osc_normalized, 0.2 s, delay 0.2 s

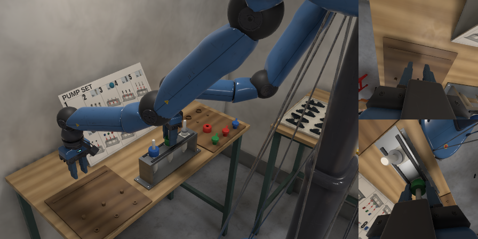R 430 81 932, -1 0 -100, -93 36 1, 38. L 573 394 888, 0 0 -100, 0 -100 0, 30. Base. Camera -261 859 1710, 53 -64 -55, -76 -65 2

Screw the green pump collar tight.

[0.000, 0.000, 0.000, 0.000, 0.000, 0.000, -0.23, 0.000, 0.000, 0.000, 0.000, 0.000, 0.000, 0.37, 0.000, 0.000, 0.000]
